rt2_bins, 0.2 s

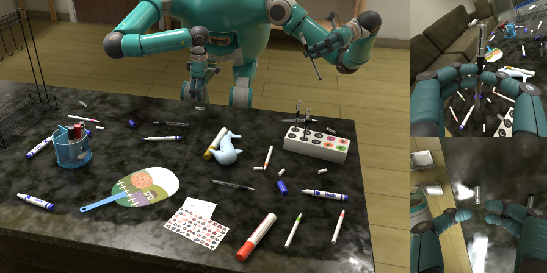R 407 -25 515, 0 0 -100, 100 -3 0, 18, tips 0 -18 130, 12 17 131, -12 17 131. L 581 345 790, 62 -74 -25, -74 -45 -51, 3, tips 0 11 129, 12 -9 130, -12 -9 130. Base. Camera 1755 290 1277, -81 -17 -57, -21 98 0

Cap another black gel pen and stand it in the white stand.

0 128 128 128 128 128 128 218 128 128 128 128 128 128 128 128 128 136 161 119 104 138 141 255 128 128 128 128 128 128 128 128 128 128 128 128
